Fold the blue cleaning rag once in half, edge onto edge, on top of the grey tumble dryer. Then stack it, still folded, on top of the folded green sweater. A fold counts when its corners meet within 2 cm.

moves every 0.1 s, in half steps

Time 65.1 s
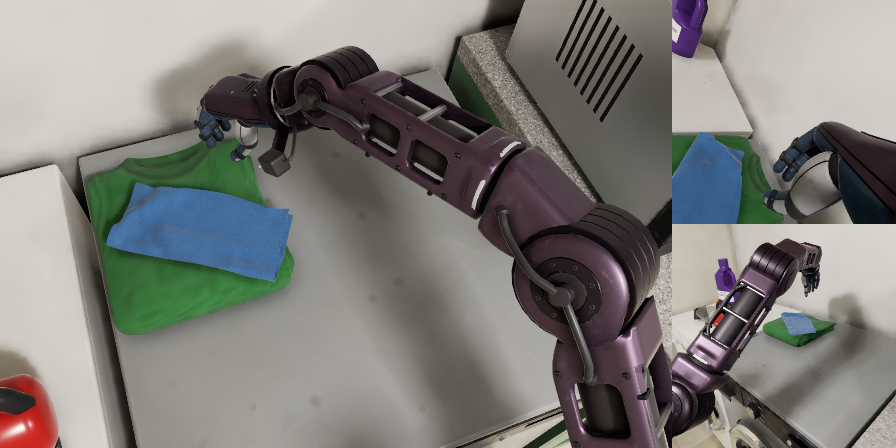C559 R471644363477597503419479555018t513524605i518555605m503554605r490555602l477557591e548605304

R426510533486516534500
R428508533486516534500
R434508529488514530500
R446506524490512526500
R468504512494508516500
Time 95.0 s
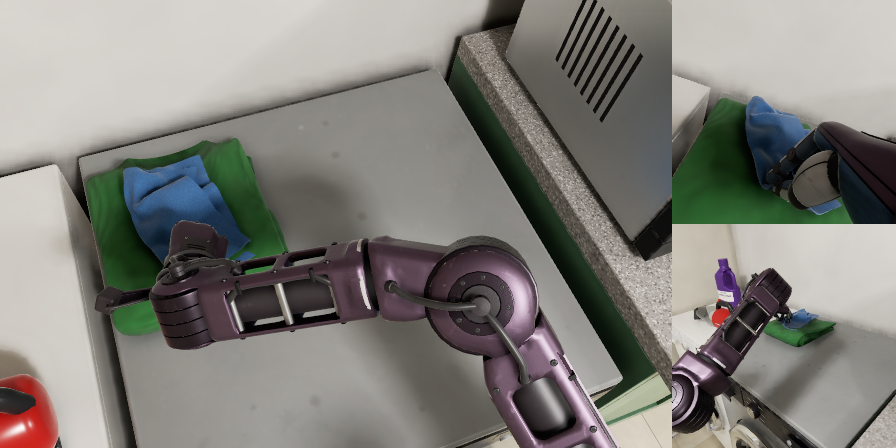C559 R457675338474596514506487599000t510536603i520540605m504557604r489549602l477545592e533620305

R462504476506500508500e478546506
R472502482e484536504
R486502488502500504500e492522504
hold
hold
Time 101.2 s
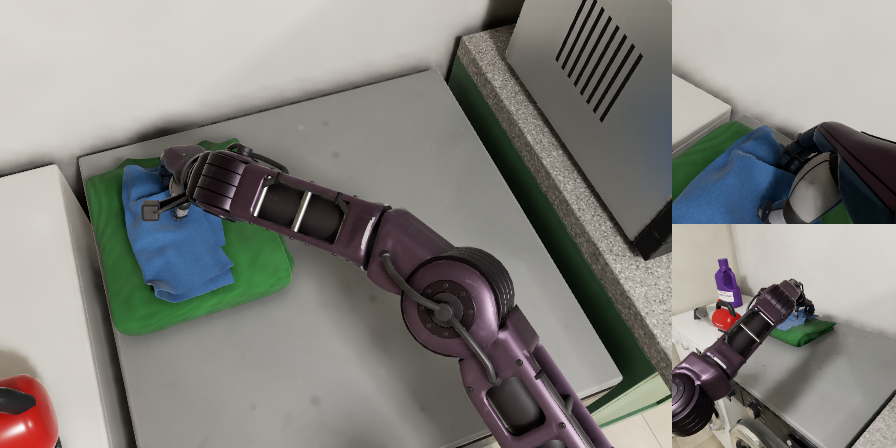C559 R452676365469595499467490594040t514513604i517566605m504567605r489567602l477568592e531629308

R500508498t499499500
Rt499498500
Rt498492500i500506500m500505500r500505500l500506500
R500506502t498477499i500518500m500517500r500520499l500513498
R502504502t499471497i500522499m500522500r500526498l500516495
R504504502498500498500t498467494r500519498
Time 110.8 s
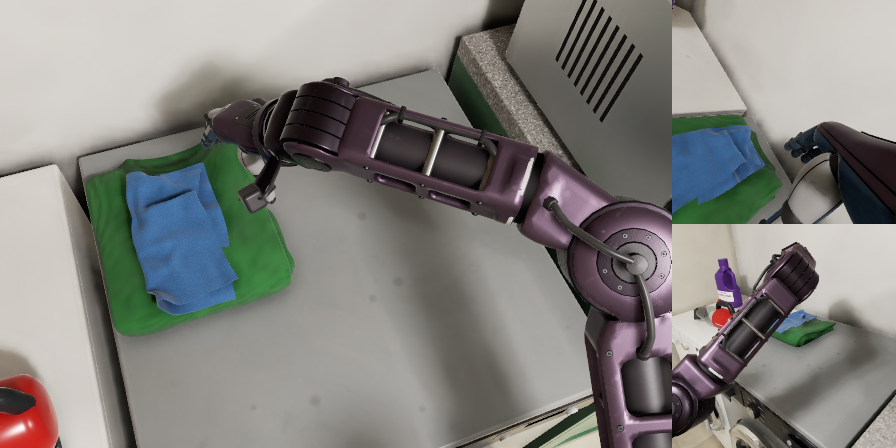C559 R477646356491599508428488569081t513490603i517589604m504589605r489590602l477588586e560607309

R476520518512504510500t500517501i500488501m500488500r500488500l500492504
R466528524516504514500i500487501m500488500r500488500l500491504
R464528526518504516500t500512500i500488500m500488500r500488500l500491504
R464528526518506518500t500512500i500489500m500488500r500488500l500492502e478518506
R466528526518506518500t500514500i500489500m500488500r500488500l500484501e476522508
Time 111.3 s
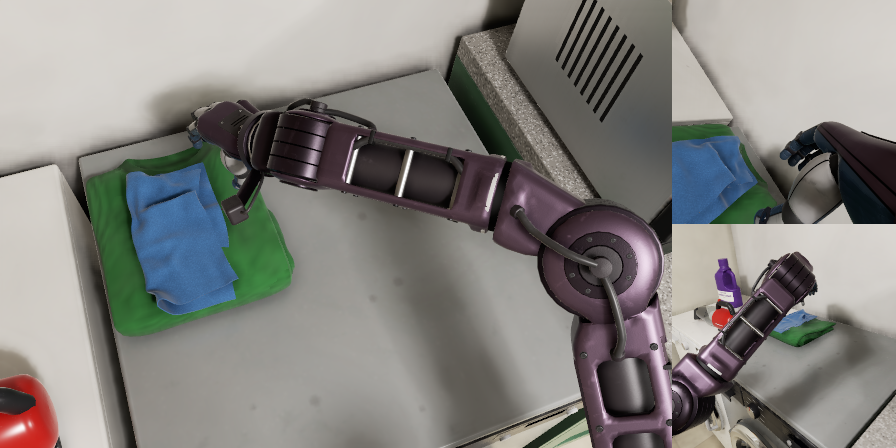C559 R470652362481596520433473569052t513508604i517572605m504573605r489573602l477576591e555610309

R464528526518506518500t500514500i500489500m500488500r500488500e476528510
R464528526518504516500t500511500i500488500m500488500r500488500l500489500e472528506
R464530524518504516500t500502500i500494500m500494500r500494500l500497500
R466530522516504516500t500503499i500497499m500498499r500494500l500495500
R470530520514504514500t500502500i500495500m500495500r500496500l500495500
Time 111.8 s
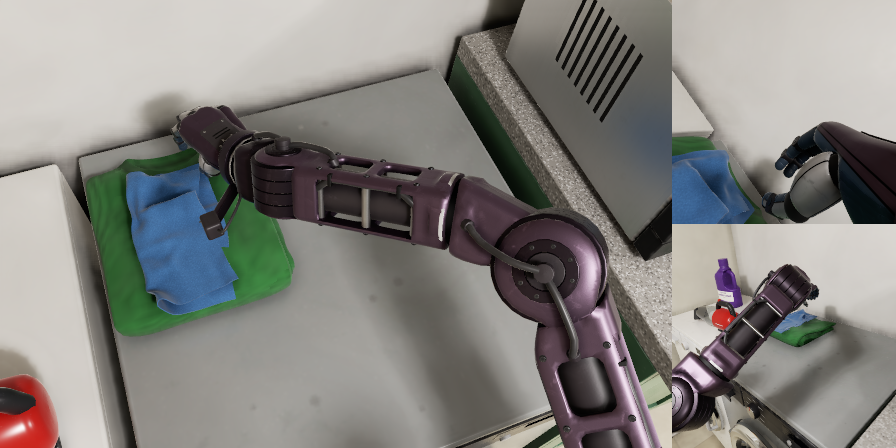C559 R461659369471589534440455566025t513521604i517559605m504559605r489559602l477561592e548616311

R476530516510504510500t500503500i500497500m500498500r500496500
R480532514508502508500t501506499i500495500m500498500
R482530512506502508500t500501500i500498500m500498500
R488530510506502506500t500502499i500497499
R492530506506502504500t499497501i501500500m499500500
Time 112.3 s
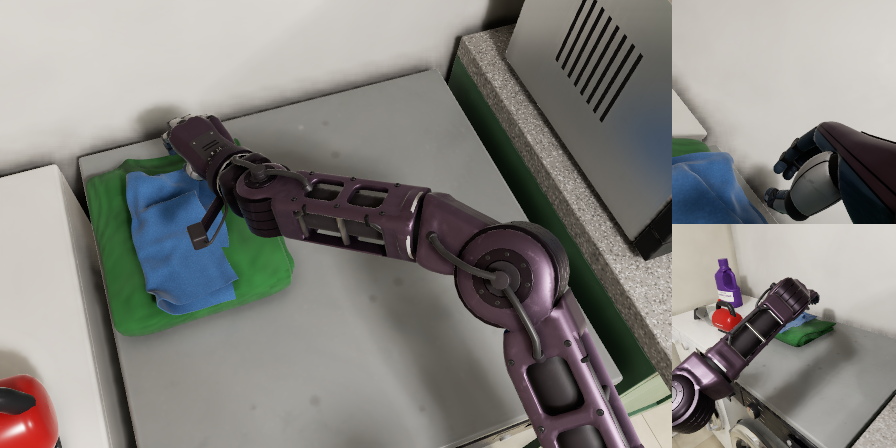C559 R456667373466585540445447565016t513526604i517554605m504555605r489555602l477556592e543624313

R494526504t500499501m500499500
R498524502
R498520498i500501500m500499500
R500520498e498512502
R500520496e496508500
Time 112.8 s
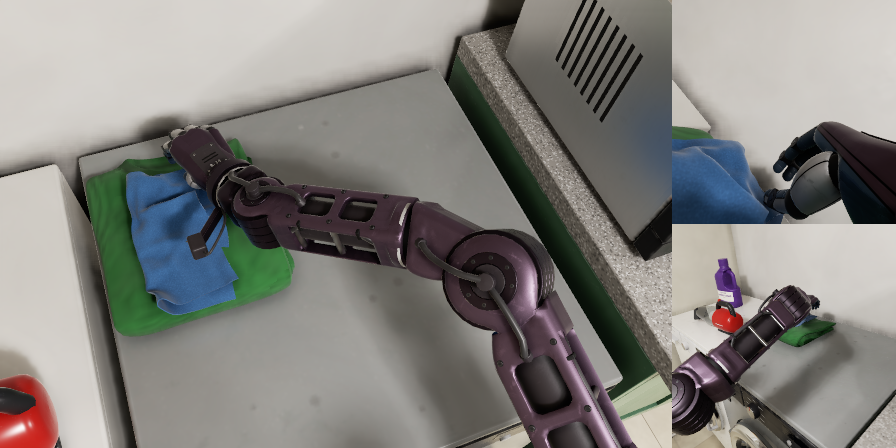C559 R455673374465584542446445564017t513525605i518554605m503555605r489555602l477556592e542629314

R502520498
R502512496
Rt500499500
Rt500497500
hold
Rt499495500
R500502502t499495501
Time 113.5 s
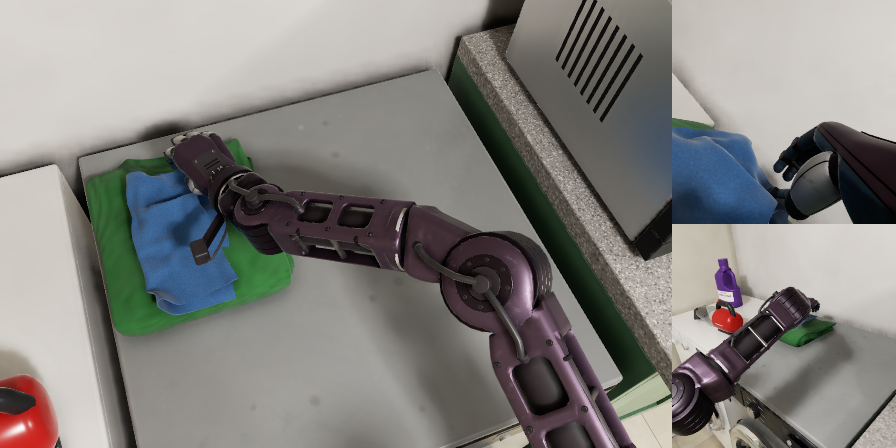C559 R455675374465584542446445564015t513527604i518555605m503554605r489555602l477556592e541630314

R498502508t499495501
R498502514500500502500t499495501
R498502518t499495501
R498504518502500502500t499495501
R498504518e486506494
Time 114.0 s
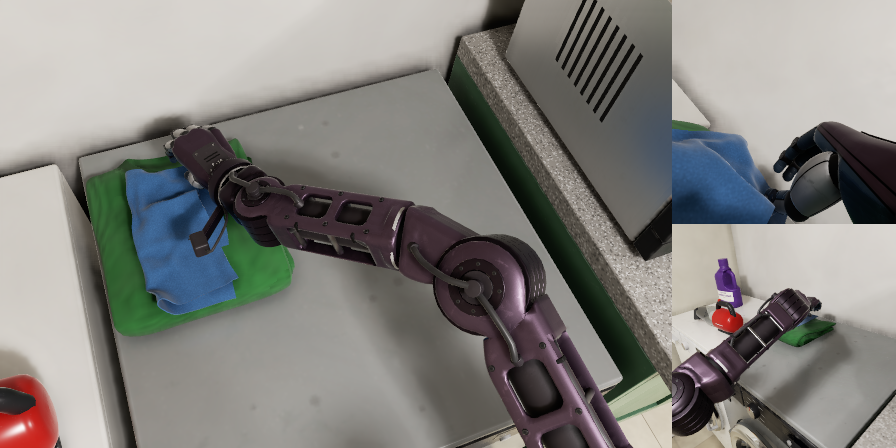C559 R454675377464583542447445564017t513525604i518555605m503554605r489555602l477556592e540631314

R498504518e480502490
R498504518t498495501e476500488
R498504514502500500500e482502490
Rt497495501
R500504504
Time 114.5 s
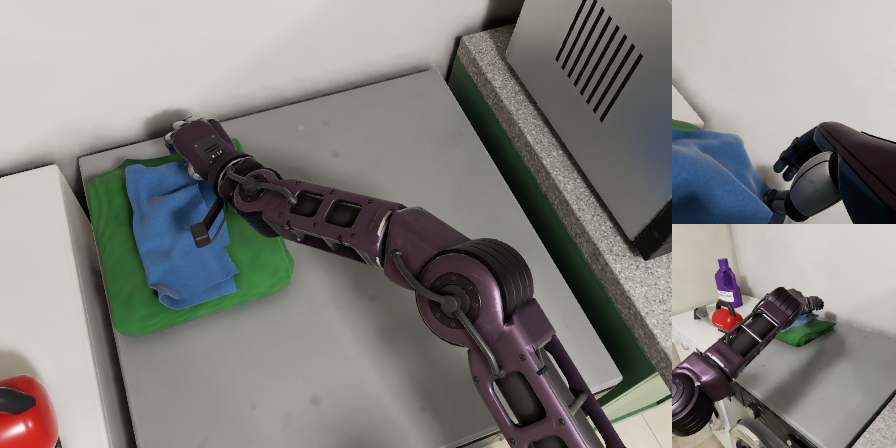C559 R454675380463583543447444563018t514524604i518555605m503554605r489555602l477556592e536631311

hold
Rt496495501
hold
Rt496496501
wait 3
R502506508e490504498
R502506512502500500500e482502492
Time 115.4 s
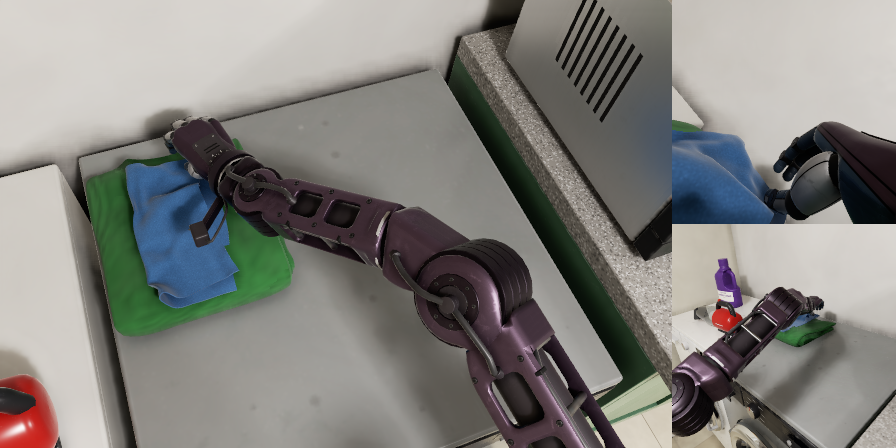C559 R454675380463583543447444563017t513525605i518555605m503554605r489555602l477556592e535631311

R502504516504500502500e480502488
R502504514t497494501e484504490
hold
R502500504
R502486500
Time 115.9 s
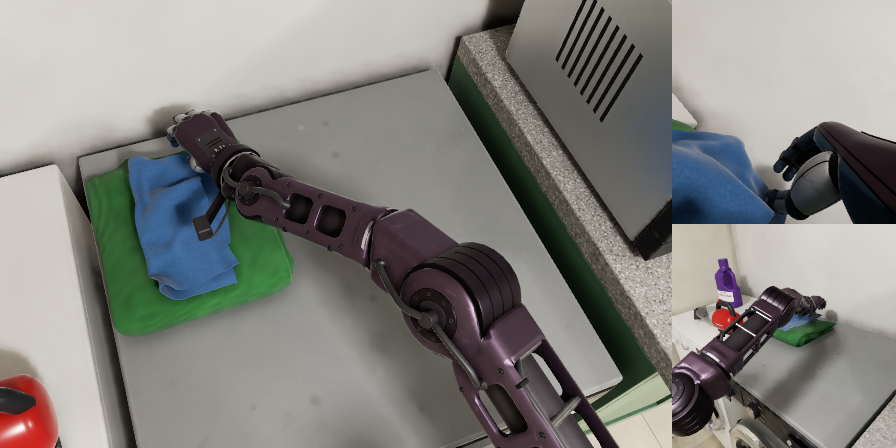C559 R454674383462581544447442562018t512524605i518555605m503554605r489555602l477556592e532630309

R506466494500500498500e510472496
R518444476494498494500e526440492
R534432458488496488500t501502499e542418488
R544436450484494484500t502504499e546414484
R544448452484494482500e544428484
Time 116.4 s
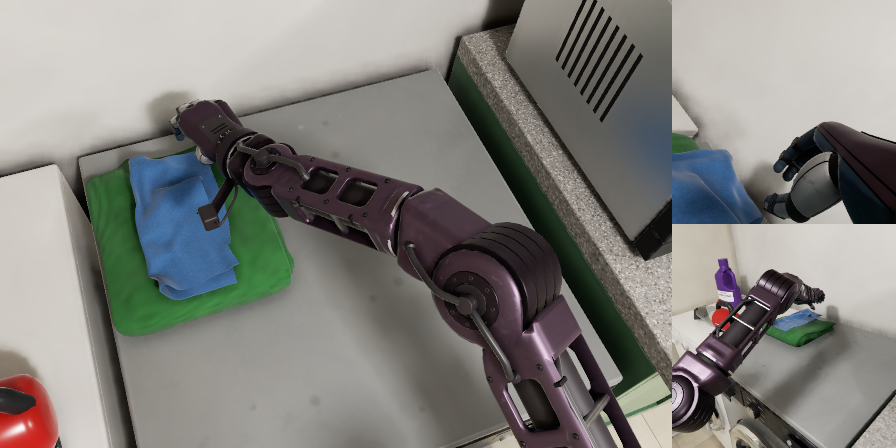C559 R459664377467586538443449565020t511522605i518555605m503554605r489555602l477556592e539617307

R544456452482494480500t502503500e556446496
R548456444478492478500e578468513
R553450434474490476500t501501500e592486525
R555446430474488474500e582490519
R553448434476490476500
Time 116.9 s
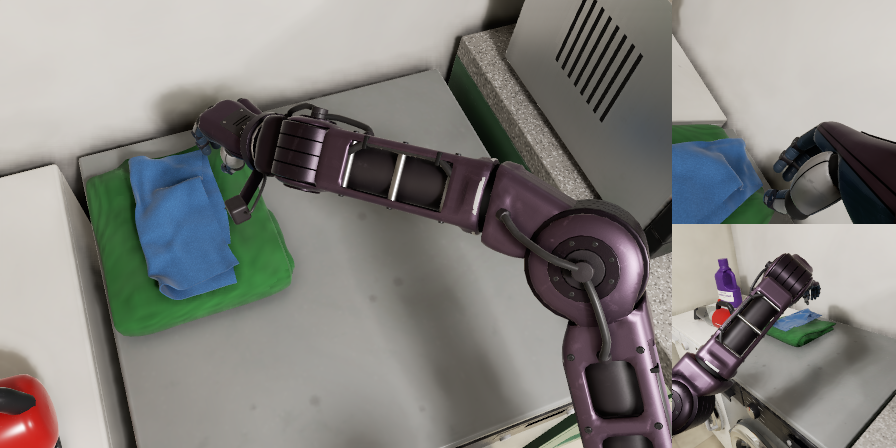C559 R471653364480596521432472567018t513524605i518555605m503554605r489555602l477556592e555609309

R546454442478490478500
R536464454482492482500
R522478474
hold
R502498498
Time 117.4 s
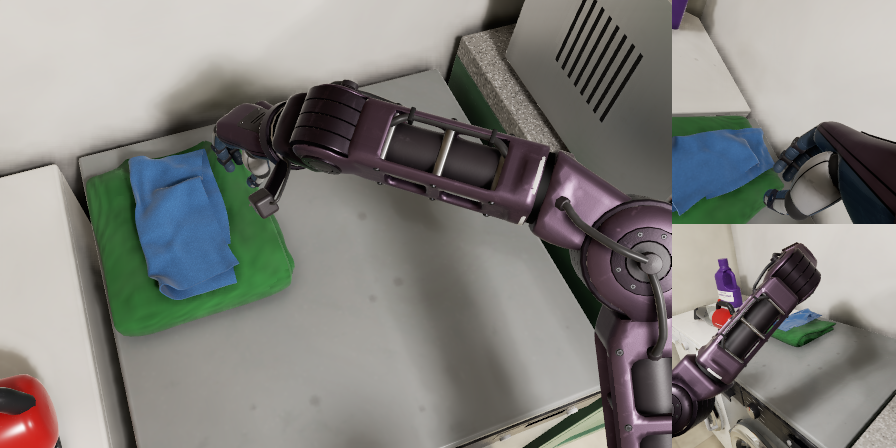C559 R478646355491599508426488566018t513524605i518555605m503554605r489555602l477556592e562606309

hold
hold
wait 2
R500500500
hold
hold
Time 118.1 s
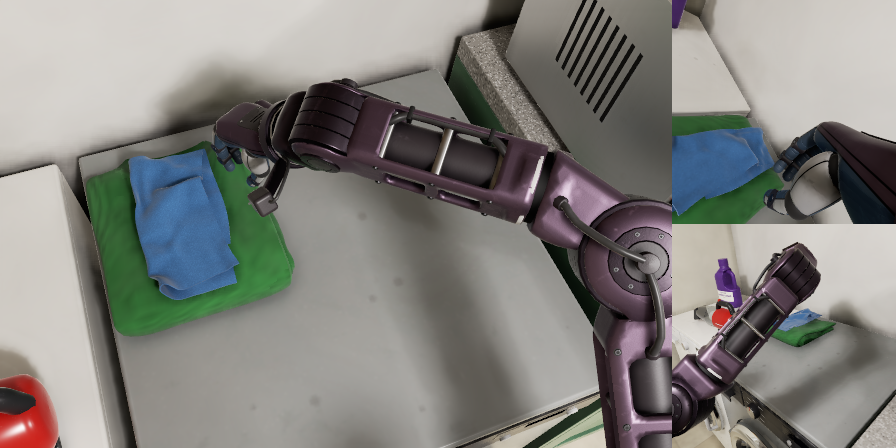C559 R478646355491599508426488566018t513524605i518555605m503554605r489555602l477556592e561606309

hold
R490522488504502504500
R480546478510504510500
R472568470514506514500e496500498
R468576466516506518500e492512506
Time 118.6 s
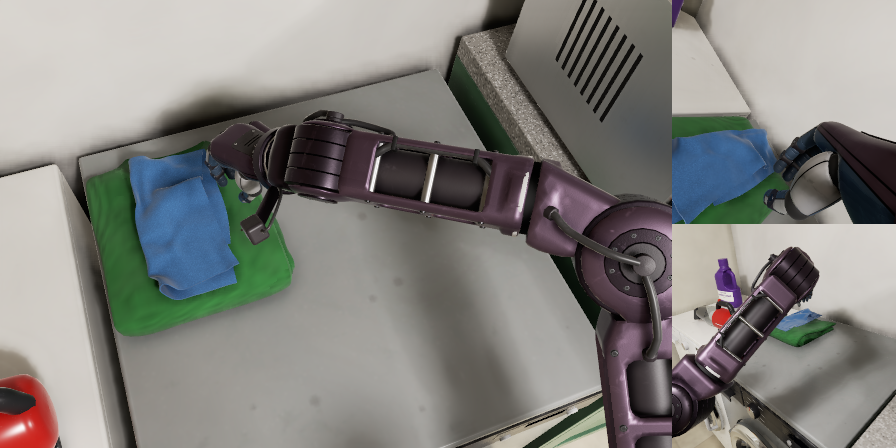C559 R475653353486598514428481567018t513524605i518555605m503554605r489555602l477556592e561606308

R466580464516506518500e486526514
R468578466514504518500
R478572474510502514500
R488562484
R496548494
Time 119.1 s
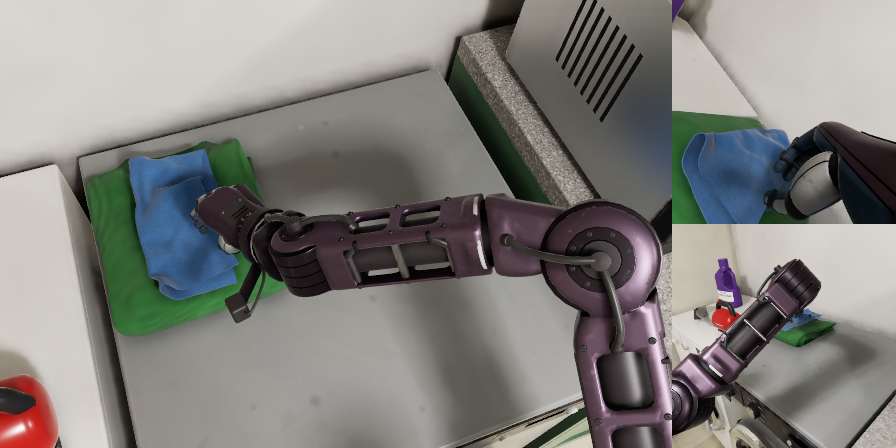C559 R468671347476594524433466566018t513524605i518555605m503554605r489555602l477556592e557613312

R498536496
R498520492502500500500
R500508486
R498504482
R498502482
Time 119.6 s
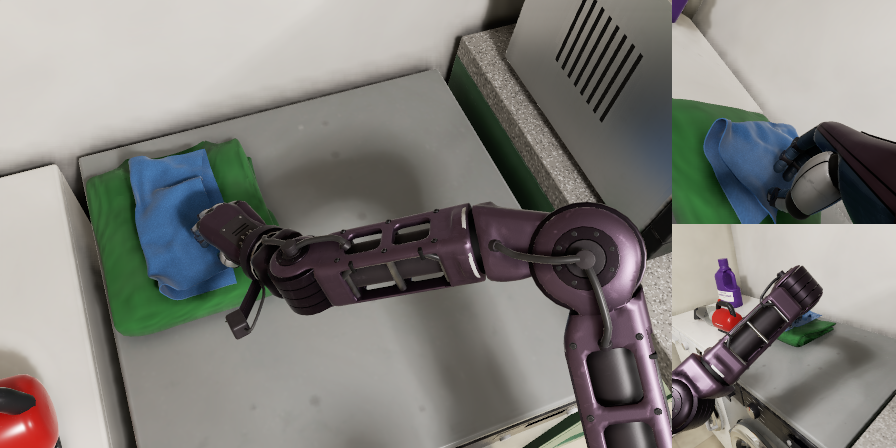C559 R468676345476594524433466566014t511528604i518555605m503554605r489555602l477556592e556615313

R496500480t502495501
R498500480t502494501
R498502480
R498502482t502494501
R498502486t502493501
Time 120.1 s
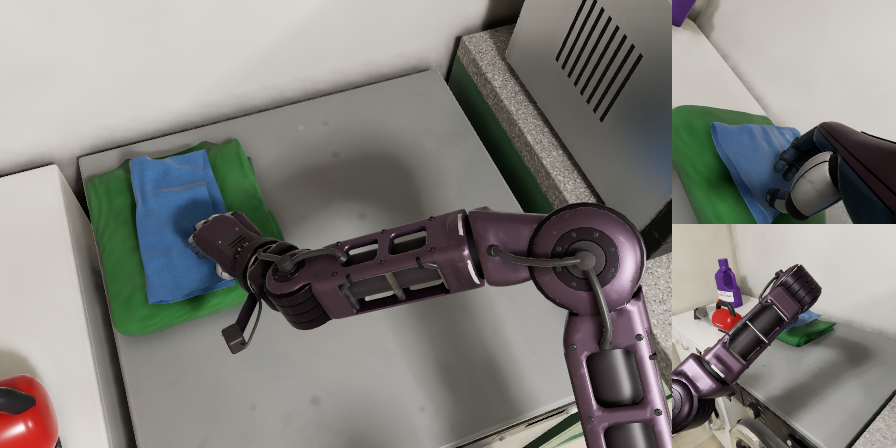C559 R467676341476594524433466566015t512527604i518555605m503554605r489555602l477556592e556615312

Rt502493502
Rt502493502
Rt503493502
Rt503492502
R500490498t503478500i500512500m500512500r500511500l500512500
R500466496t503462498i500524500m500522500r500519501l500522499
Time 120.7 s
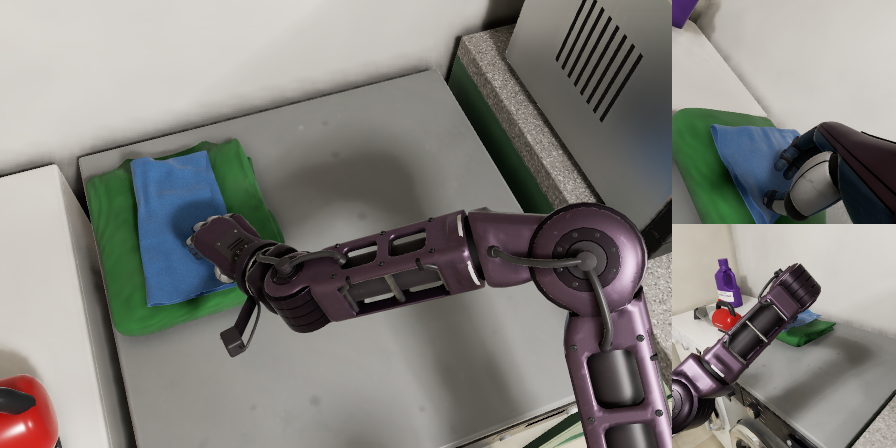C559 R467674340476594524433466566029t514518605i518560605m503560605r489560602l476562592e556614312

R504442502498500498500t503449491i500532499m500530501r500532500l500526496
R510422512496500496500t502458487m500524500r500523500e528476492
R520418526492498492500t498490497m500515499r500516499l500510495e532480494
R530422540488496488500t497505502i500504499r500506499l500506497e530484496
R534430550486496484500t497512505e522488496
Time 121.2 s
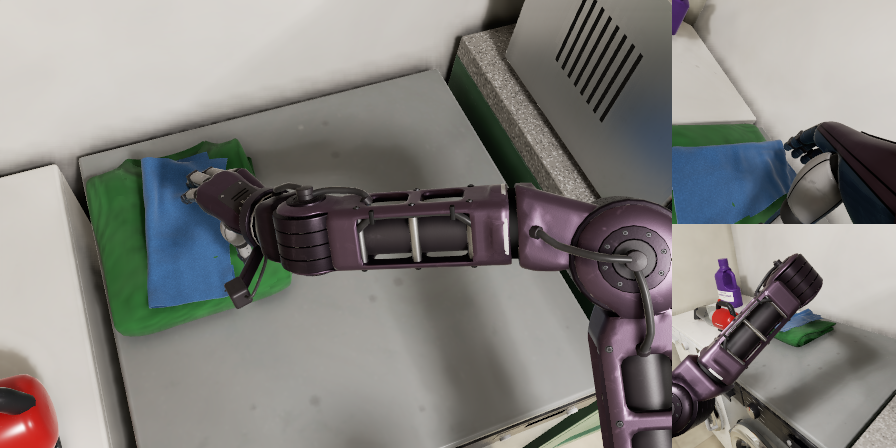C559 R471658346481597518430474567081t514483601i518589604m503589605r489589603l477586587e561609310

R534432550486496484500m500501500
R532440546488494484500r500501500
R528448538490494486500
R520466524492496490500
R510482510t499500500
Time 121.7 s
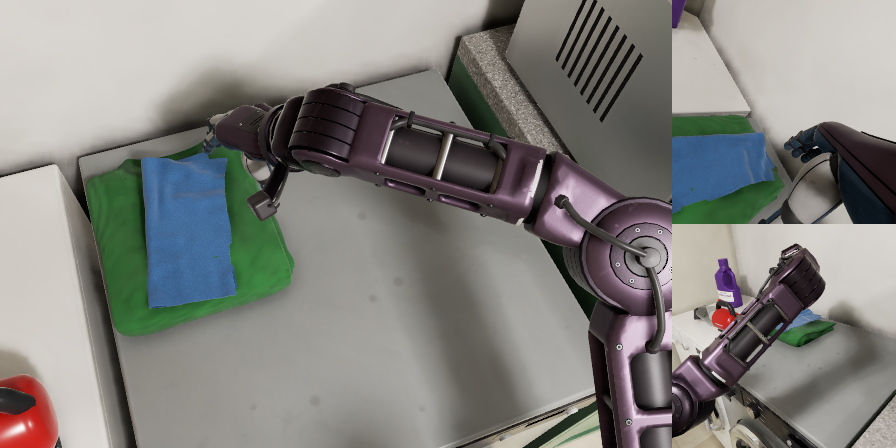C559 R478646355491599508426488566081t513489603i518589604m503590605r489590602l476588586e562609311

hold
hold
hold
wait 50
R490508508506502506500t500512502i500491502m500493500r500493500l500495503
R482520520510504510500t500517502i500484502m500488500r500488500l500491505
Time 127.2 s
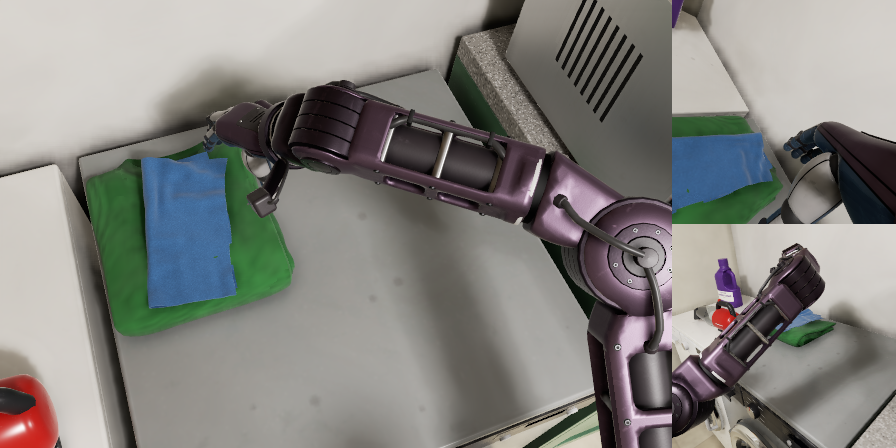C559 R477647356489599510427485566079t513494604i518585605m503586605r489587603l476586587e562610311

R476530528514506514500t500516501i500485501m500488500l500491504
R476530530516506516500t500511500i500490500m500488500r500489500l501490504
R474530530516506516500t500510500i500491500m500488500r500489500l501491502
R474530528516506516500t500513500i500489500m500488500r500489500l500485501
R474530528516506516500t500513500i500490500m500488500r500489500l500488500
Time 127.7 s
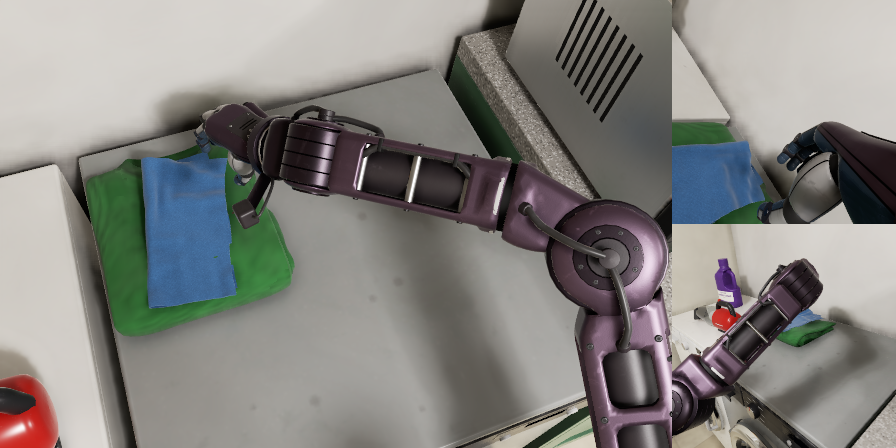C559 R471654364478595523433468567039t512514605i518565606m503567605r489569602l477567592e558612312

R476530530516506516500t500510500i500487500m500488500r500488500l500490500
R476530530516506516500t500503500i500493500m500489500r500488500
R474530530516506516500t500503500i500493500m500495500r500494500l500495500
R474530528516506516500t500502499i500497499m500499499r500495500l500496500
R476530528516506516500t501508498i500494498m500499499
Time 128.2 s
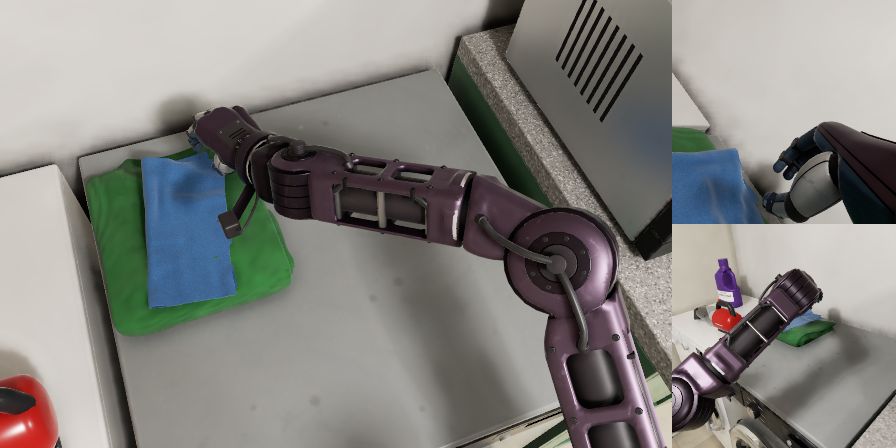C559 R465662372469588536441452565020t513522604i518554605m503556605r489556603l477558592e552618313

R478526526514506514500t500502499i500498499l500498500
R482522522512506512500t500505499i500497499m500497500
R488512514508504508500t500507498i499497499m500497499
Rt501508498i499496499
R500498500502500502500t500496501i500504501m500501501
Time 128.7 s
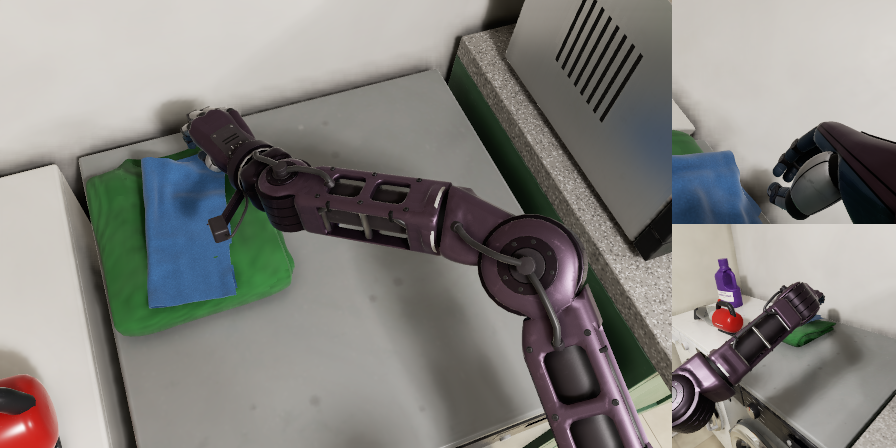C559 R461666377464583543447444563007t513532602i517549604m503553604r489555603l477557592e549625315

hold
Rt499493502
hold
R500506498
R498520500
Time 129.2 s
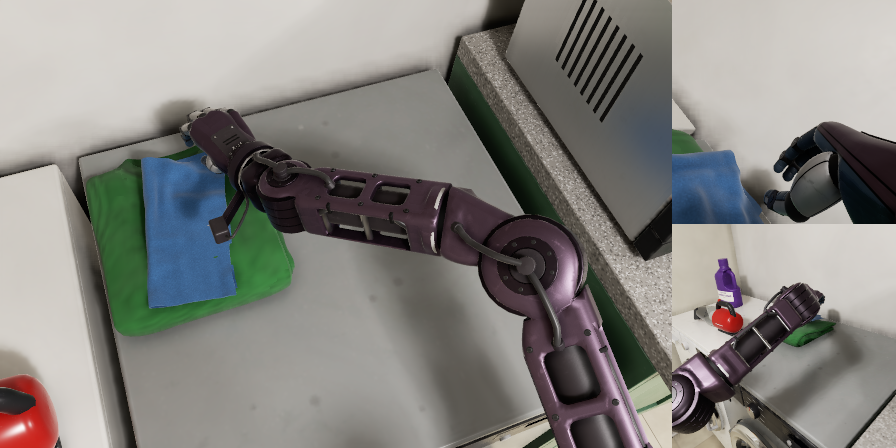C559 R461666377464583543447444563018t512524604i518555605m503555605r489555603l477557592e549626316

R496532502
R494536504
R496534504
R498528502
R496518500
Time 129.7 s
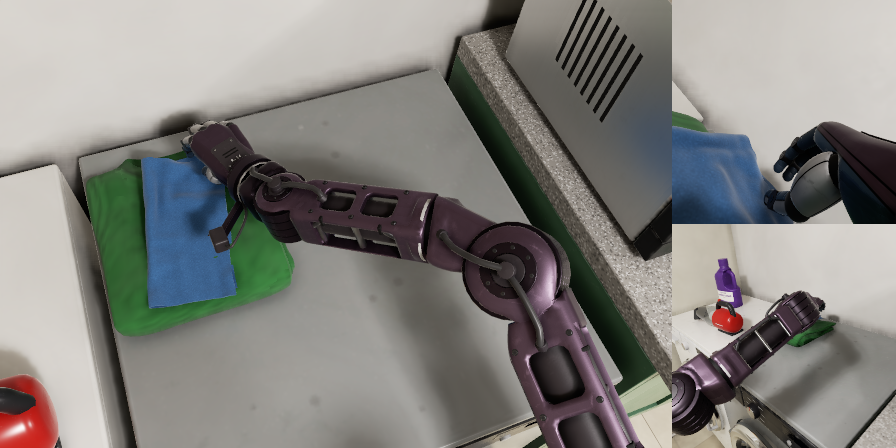C559 R460675378464583543447444563018t513524604i518555605m503555605r489555603l477557592e547631317

R490508500
R484502502
R482502504
R482502502t501498501e472502490
R482502502e470498486
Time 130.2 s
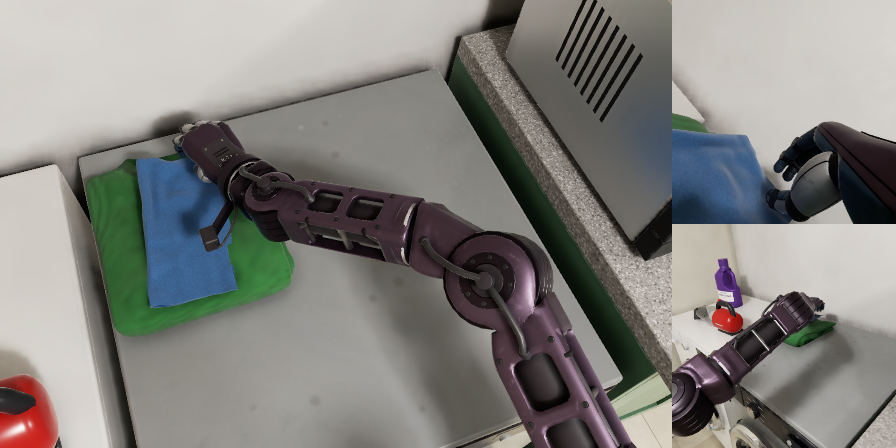C559 R457675379464583543447444563016t512526604i518555605m503555605r489555603l477557592e543633315

R482500502e466494482
R482500504t502496501e464494480
R484500502e470496482
hold
Rt502496501
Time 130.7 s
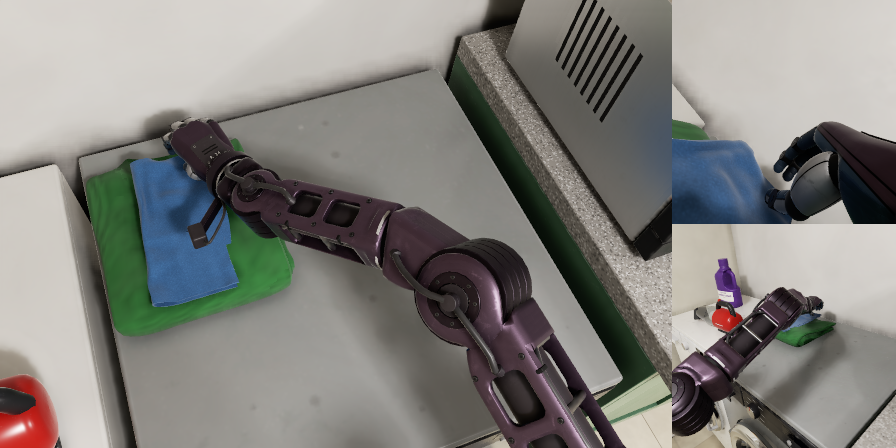C559 R454675380464583543447444563017t512525604i518555605m503555605r489555603l477557592e536631311

hold
hold
R500480496
R504458492t501496501
R516434482496498496500e520442490
R532426468490496490500t499501500e534424486
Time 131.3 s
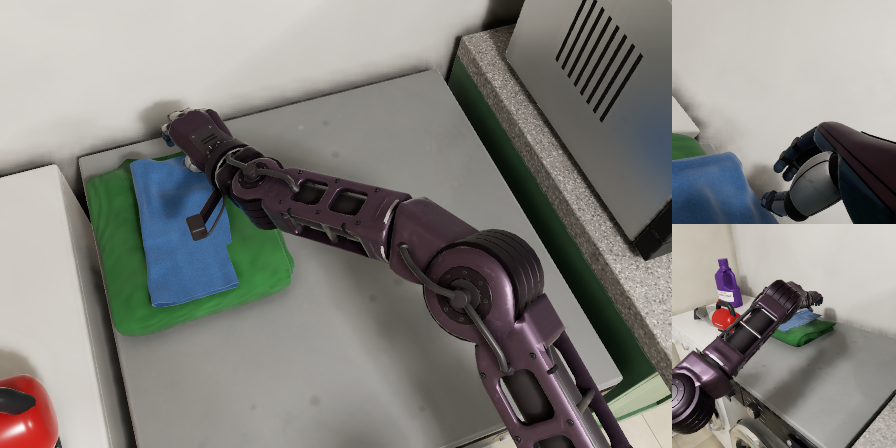C559 R455667378465584541445446564020t514522605i518555605m503555605r489555603l477557592e537626310

R548428454484494482500t499502499e550420488
R558438446478492478500e570436497
R561446439474490474500e580456507
R563450435472490474500t500501500e578470509
R561450435474488474500
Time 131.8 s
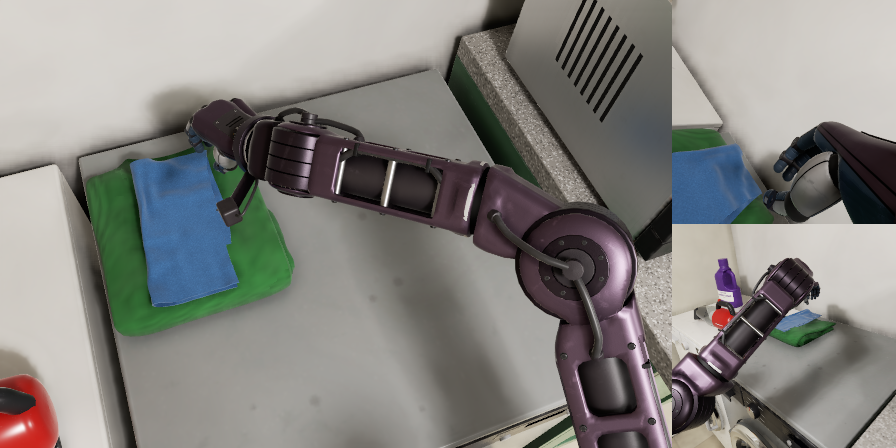C559 R469654365478595523434468568018t513524604i518555605m503555605r489555603l477557592e552612310

R557452440476488474500
R550458448478490478500
R540466456482492482500
R524480472488496488500
hold
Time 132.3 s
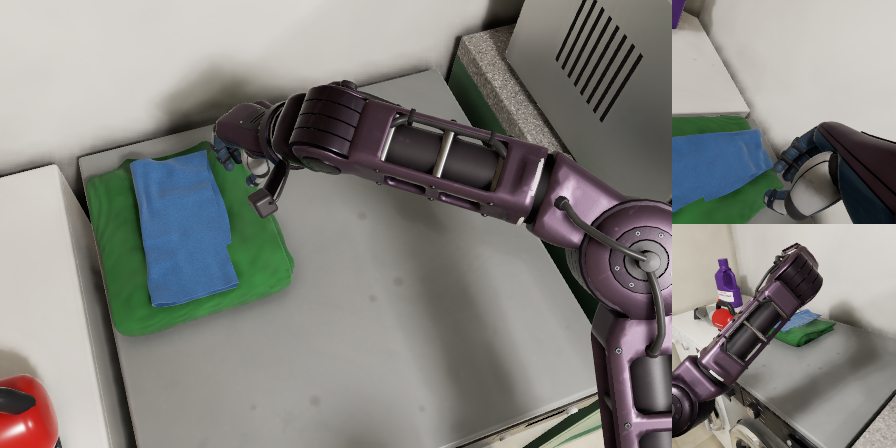C559 R478646355491599508426488566018t513524604i518555605m503555605r489555603l477557592e562608310

hold
hold
R510490488t500488500i500512500m500512500r500512500l500512500
R520482476t500476500i500524500m500522500r500520500l498522498
R528474468t500467499i500531500m500530501r500533500l498525496
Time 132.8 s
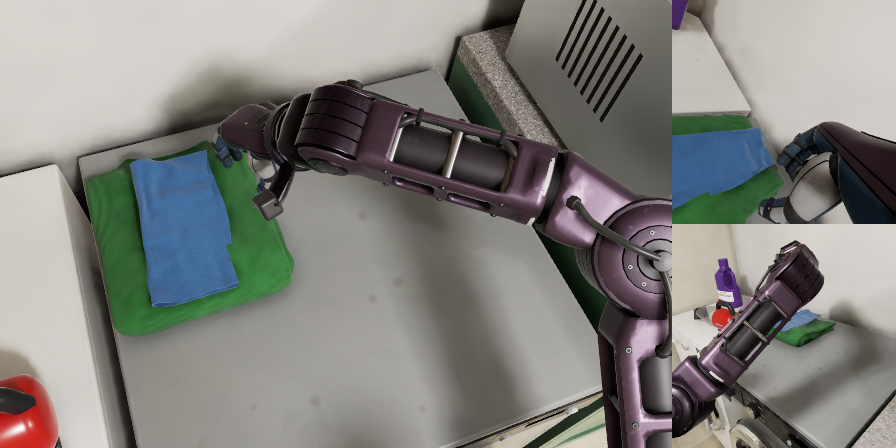C559 R480644352491599508426488566048t513510605i518571606m503569606r489569603l476572592e564607309

R530476466i500523499m500523500l500520494
R528476468t500485498m500515499r500516499
R522478470i500503499l501506497
R514486480
hold
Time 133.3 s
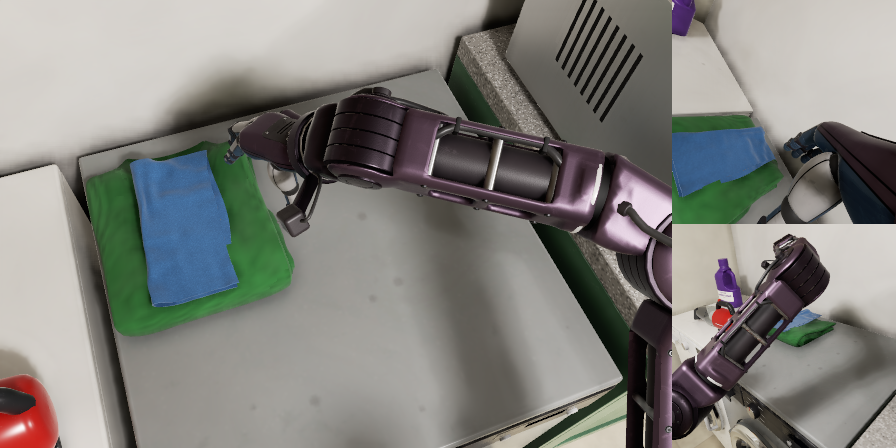C559 R486640346491599508426488566081t513489603i518588605m503589605r489590603l476588586e571604307

hold
Ri500501500
hold
hold
hold
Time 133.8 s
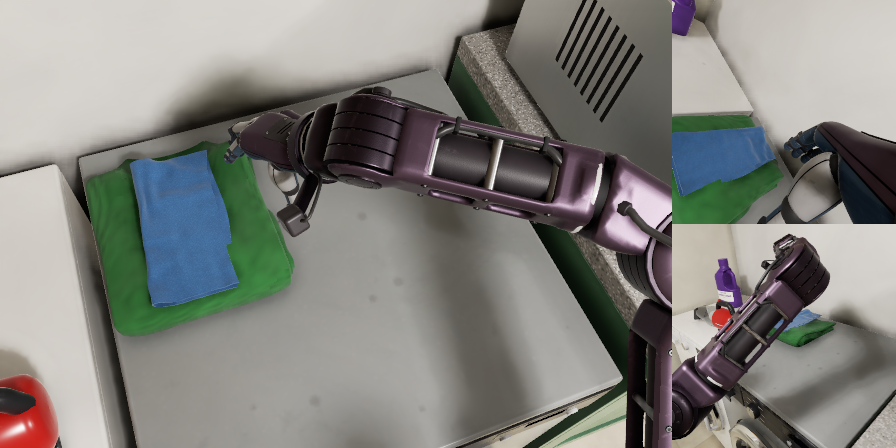C559 R486640346491599508426488566081t513489603i518589604m503589605r489590603l476588586e571604307

hold
hold
hold
hold
hold
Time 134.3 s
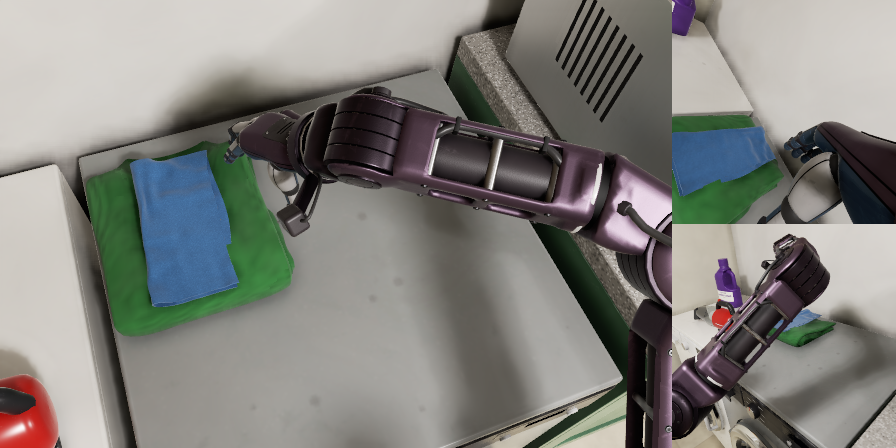C559 R486640347491599508426488566081t513489603i518589604m503589605r489590603l476588586e571604307

done
